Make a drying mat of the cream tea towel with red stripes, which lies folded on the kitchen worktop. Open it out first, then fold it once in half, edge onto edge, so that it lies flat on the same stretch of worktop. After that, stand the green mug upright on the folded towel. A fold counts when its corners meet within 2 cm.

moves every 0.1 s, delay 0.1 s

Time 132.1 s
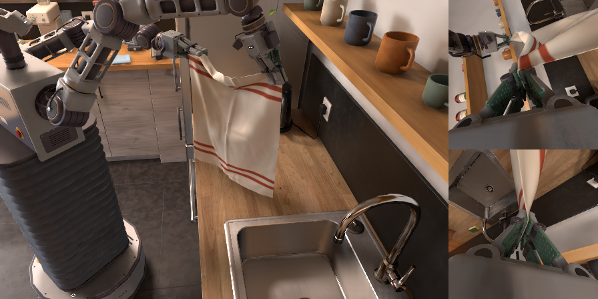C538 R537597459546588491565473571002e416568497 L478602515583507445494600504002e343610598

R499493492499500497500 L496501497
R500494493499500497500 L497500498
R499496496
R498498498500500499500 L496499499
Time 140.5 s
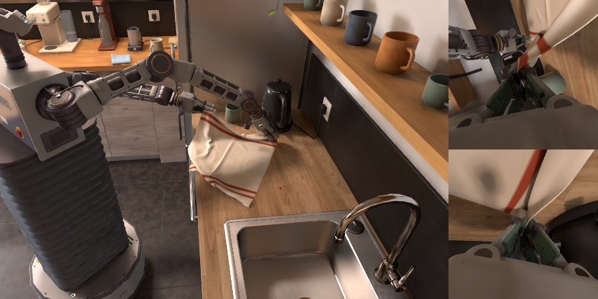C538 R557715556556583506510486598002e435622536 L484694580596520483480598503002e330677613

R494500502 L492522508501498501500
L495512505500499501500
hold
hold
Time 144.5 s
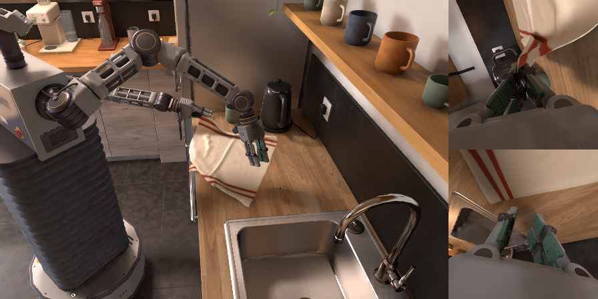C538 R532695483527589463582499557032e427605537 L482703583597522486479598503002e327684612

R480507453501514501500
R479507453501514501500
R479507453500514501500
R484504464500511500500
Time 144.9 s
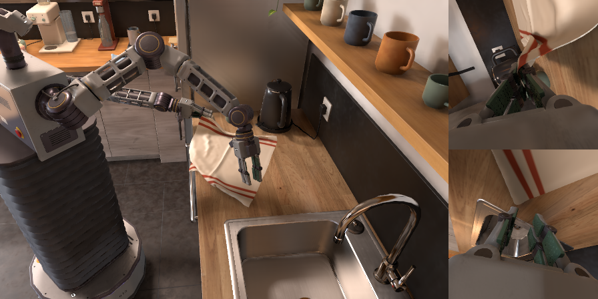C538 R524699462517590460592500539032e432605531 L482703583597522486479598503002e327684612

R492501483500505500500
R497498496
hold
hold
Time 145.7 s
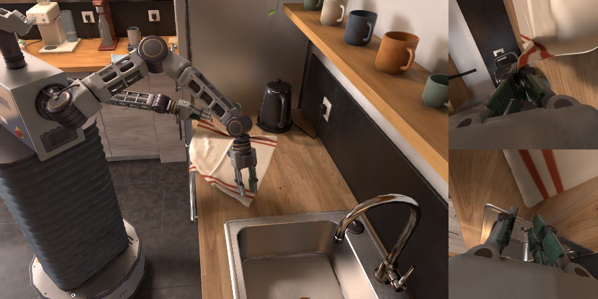C538 R520706457514590459595500532032e435608529 L480702576597522486478598503002e326687610

R497518507 L490495470
R497515505 L491496472e499514482
R498511502 L492496478
R498509500 L493497483
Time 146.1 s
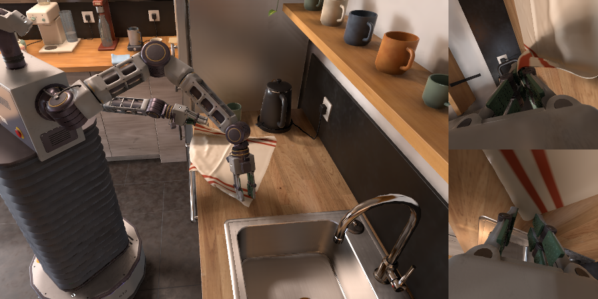C538 R520714460514590459595500532032e436612530 L476701564597522486478598503002e324694603

R498507501 L494496486
R498507501 L495497489
L497498494
L498498498
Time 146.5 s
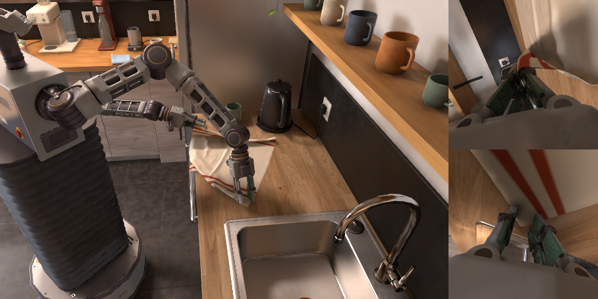C538 R520718460514590459595500532032e437614530 L474700558597522486479598503002e323698599

hold
R499500499
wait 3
L499499500
hold
hold
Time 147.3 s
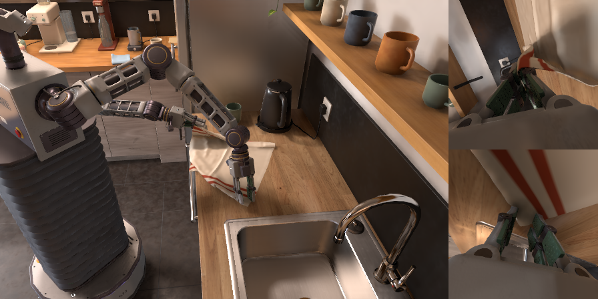C538 R520718460513590459595500532032e437614530 L474700558597522486479598503002e323697599

L499498499
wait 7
R499499500
hold
hold
R499499499
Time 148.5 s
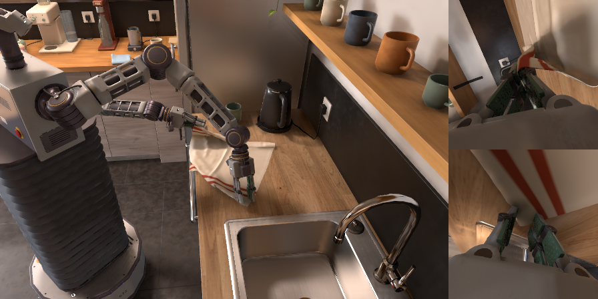C538 R520718460513590459595501532032e437615530 L474700558597522486479598503002e323697599

R503499497
R508499496500499499500
R511498495500497499500
R511497494500496499500
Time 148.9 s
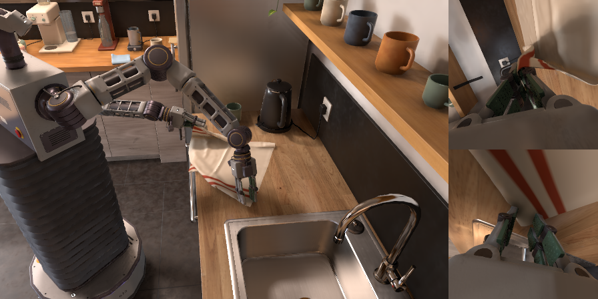C538 R522718459514590459594500533032e438615529 L474700558597522486479598503002e323697599

R513497494500496499500
R515496494500496499500
R518496494500494499500
R520496493500494500500
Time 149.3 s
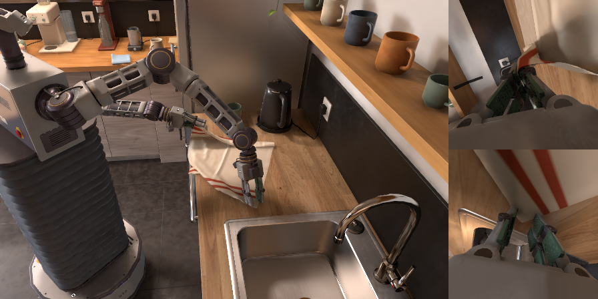C538 R529717457517590460592500539032e441616524 L474700558597522486479598503002e323697599

R522498492500493500500
R524499491500493499500
R525500491500492499500
R526500493500492499500
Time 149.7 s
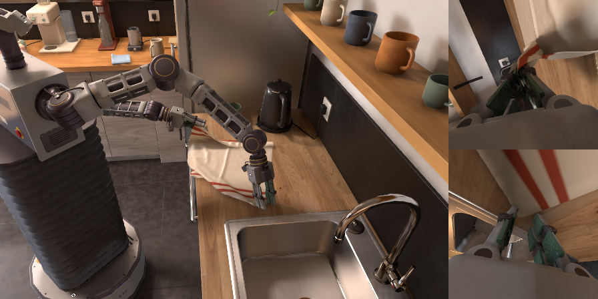C538 R540717453521590462587500548032e445619517 L474700558597522486479598503002e323697599

R526499495500492499500
R524499496500493499500
R522497496500493499500
R520495498500493499500
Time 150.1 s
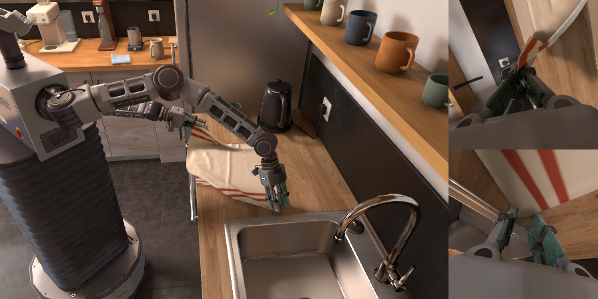C538 R551718451525590465582500558032e450625508 L474700558597522486479598503002e323697599

R517495500500494499500
R515496500500495499500
R512498499500496500500
R511499498500496500500
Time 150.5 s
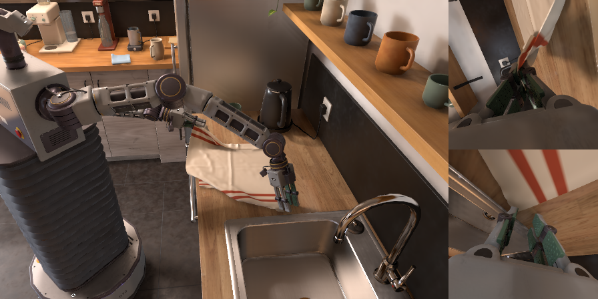C538 R559717450528590467576500565032e452629501 L474700558597522486479598503002e323697599

R510499499500496499500
R507500499500497499500
R503499500
hold
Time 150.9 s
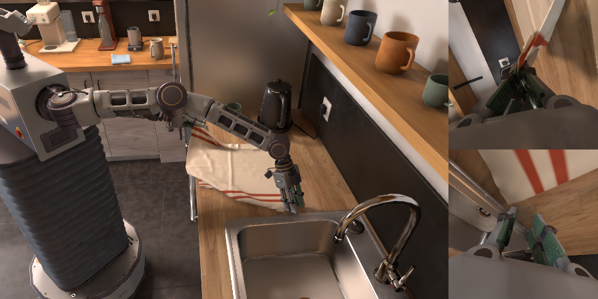C538 R564718450529590468573500568032e453635495 L474700558597522486479598503002e323697599

hold
R497497500
R496496500
R490487502
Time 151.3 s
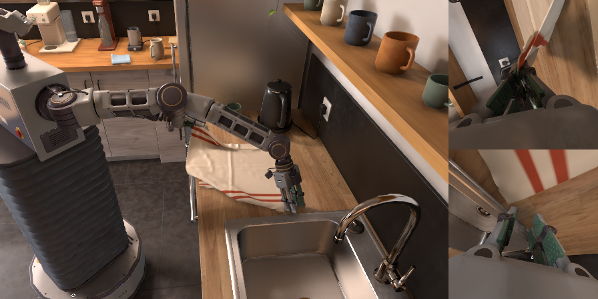C538 R564718450530590468573500568032e453635495 L474700558597522486479598503002e323697599

R483479504
R474483506
R469493506500500500500
R473502505
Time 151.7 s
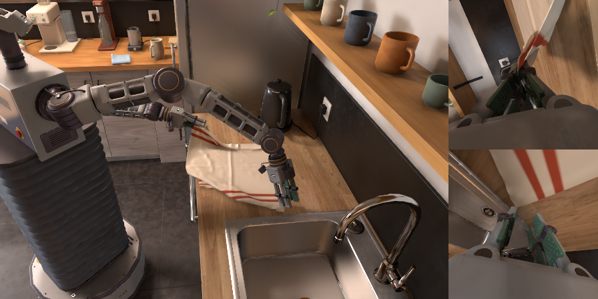C538 R556712452530590468573499568032e451624502 L474700558597522486479598503002e323698599

R480508503
R489512501
R496512500
R498507499
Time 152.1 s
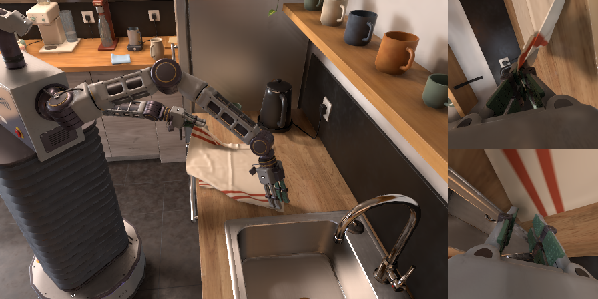C538 R550717453530590468573500568032e448619508 L474700558597522486479598503002e323697599

hold
R498500500
hold
hold
R498501500
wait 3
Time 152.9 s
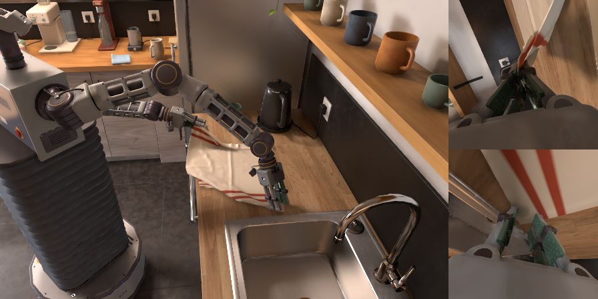C538 R550718453530590468573500568032e449620507 L474700558597522486479598503002e323697599

R498502500
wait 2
R500502499501500500500
R504502499
R508501498
R510500498
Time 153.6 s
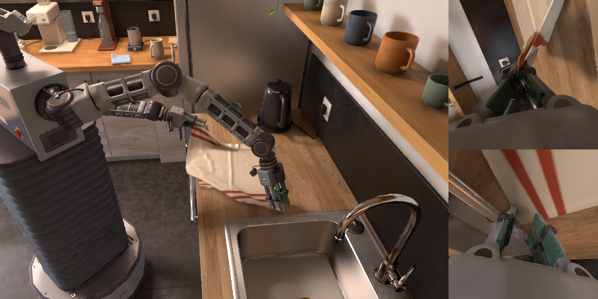C538 R551718453529590468573500568032e449621506 L474700558597522486479598503002e323697599

R509500498
R509499499
R509498499
R509498498
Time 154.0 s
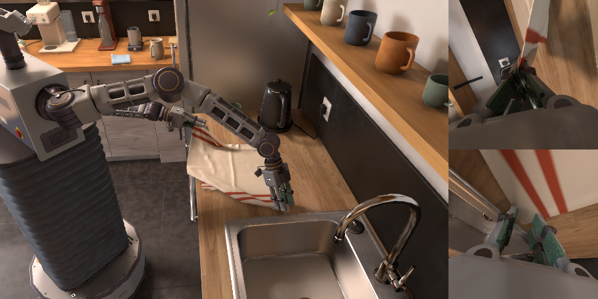C538 R555717452529590468573500568032e451625503 L474700558597522486479598503002e323697599

R508498498
R508498498
R509498498
R509498498
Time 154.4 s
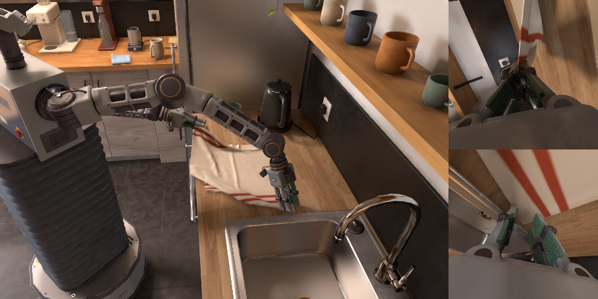C538 R560717452529590468573500568032e452630500 L474700558597522486479598503002e323697599

R508497498
R508497498
R506498499
R502498499
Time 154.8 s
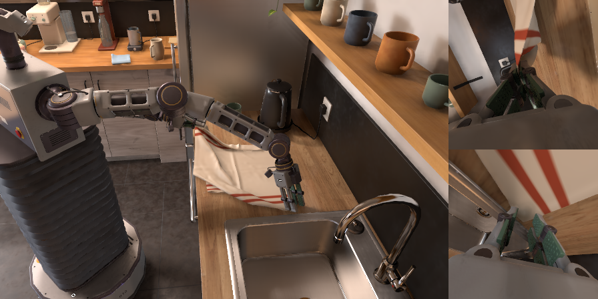C538 R565717451529590469573500568032e453635494 L474700558597522486479598503002e323697599

hold
hold
R497498501
hold
hold
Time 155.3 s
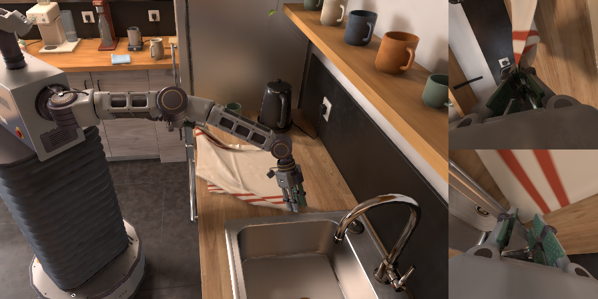C538 R566717450530590469573500568032e454637493 L474700558597522486479598503002e323697599

hold
R494479507 L496502498500499500500
R491462516500499500500 L493506497
R489467531500495499500 L491506497500498500500
R488484542499491498500 L491507497500498501500
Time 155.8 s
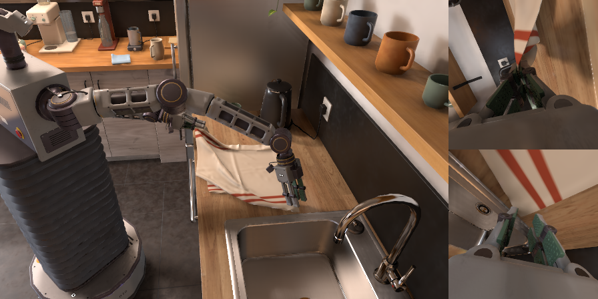C538 R565710454530590469572500569032e453629498 L474702557597522487478598503002e322699598

R490495549498489498500 L492508496501498501500
R492499549498488498500 L493508496501498501500
R492501548499488498500 L493507495500498501500
R491500548499489498500 L493507495
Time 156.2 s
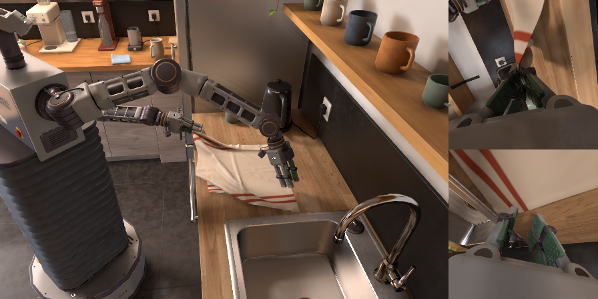C538 R561707474538589473561499580032e447619512 L471706556597523490477597503002e319703595

R490499548499489498500 L492507496500498500500
R490499549499489499500 L491508497
R491499549499489499500 L492507496500498500500
R491500550499489498500 L493507496501498501500
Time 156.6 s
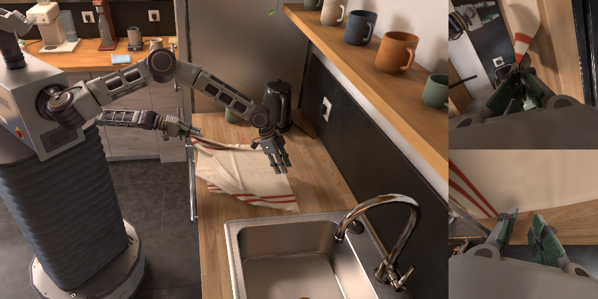C538 R557708498545587479544499590032e440614525 L467710554597524492476597502002e316708591

R491501549499489498500 L493507496501498501500
R492500545499490498500 L493507496500498501500
R494499527499494499500 L495503498
R497498509 L497500499
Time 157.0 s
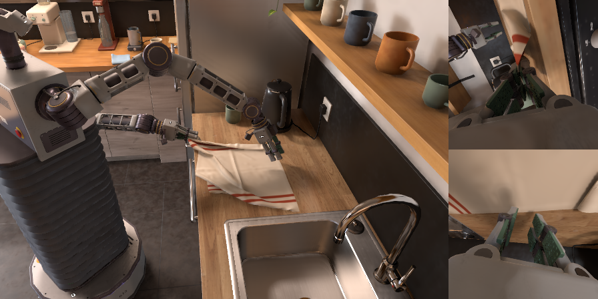C538 R555709516550585484532499595032e436613531 L465714553597525495475597501002e314710588

hold
hold
hold
hold
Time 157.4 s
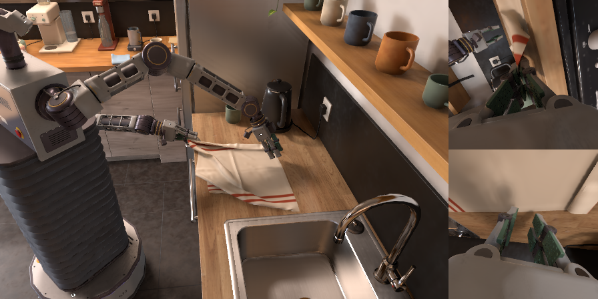C538 R555709518550585484530500595032e435613532 L465714553597525496475597501002e314710588

hold
L498498501
hold
hold
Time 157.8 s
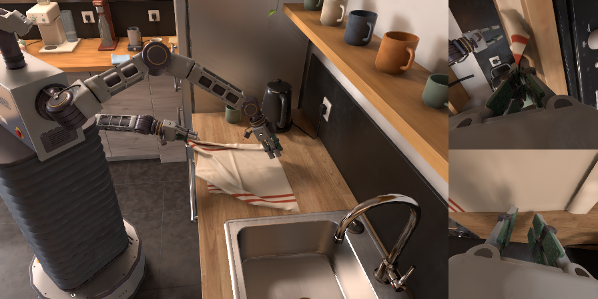C538 R554709518550585484530500595032e435613532 L465714553597525496475597501002e314710588

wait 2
R494504508
R491510516
R490512521
R491510522 L499498500
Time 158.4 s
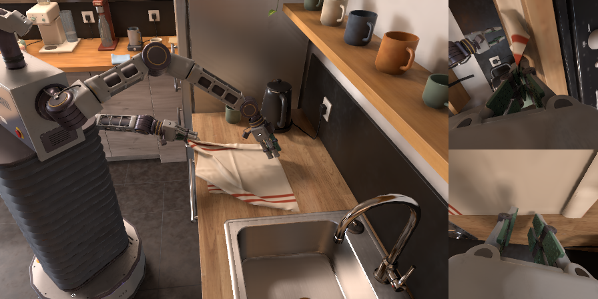C538 R553712522550585484530500595032e434614534 L465714553597525496475597501002e314710588

R492507522
R494503524
R495499525
R495498525
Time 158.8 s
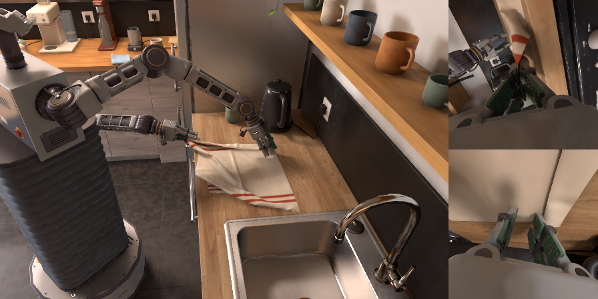C538 R550716532550585484530500595032e431618540 L465714553597525496475597501002e314710588

R495497525
R495499526
R496498526500499499500
R496498525
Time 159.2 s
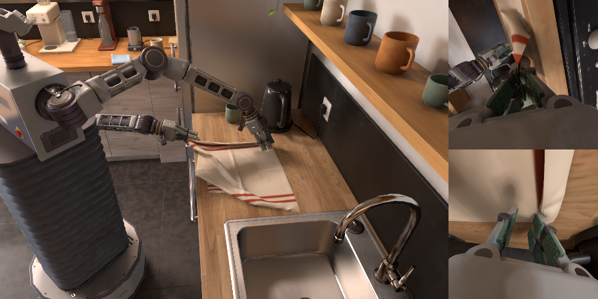C538 R549716543550585484530500595032e428622544 L465714553597525496475597501002e314710588

R496498525
R496498524
R496498514
R498497504
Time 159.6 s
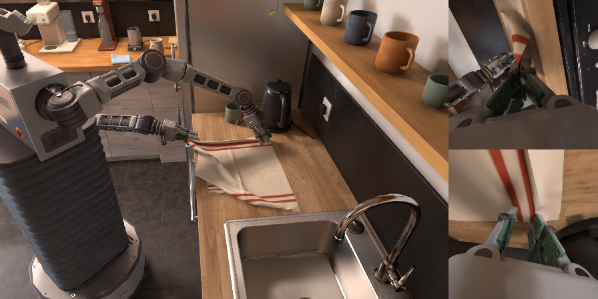C538 R548716554550585485529500596032e426626547 L465714553597525496475597501002e314710588

hold
hold
R493477496
R487458492501501500500
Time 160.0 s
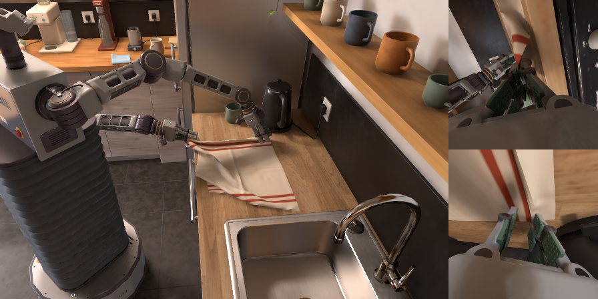C538 R548716555550585485529500596032e426627547 L465714553597525496475597501002e314710588

R481455484501505501500
R476466472501509502500
R475477463502513503500
R475485458502516504500
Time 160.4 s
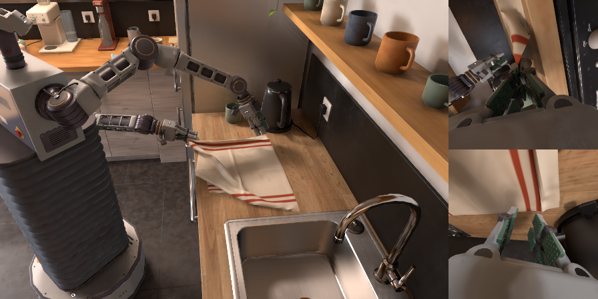C538 R541701549549586483535499594032e419612549 L465714553597525496475597501002e314710588

R474488456502516504500
R473488456502516504500
R472487456502517504500
R472487457502517504500
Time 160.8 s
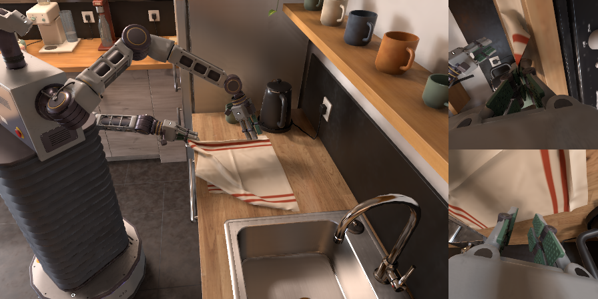C538 R531695530539589476556498583032e414602548 L465714553597525495475597501002e314710588

R473489456502517504500e498494498
R472492456502517504500
R472495456502516504500
R472498456503516503500
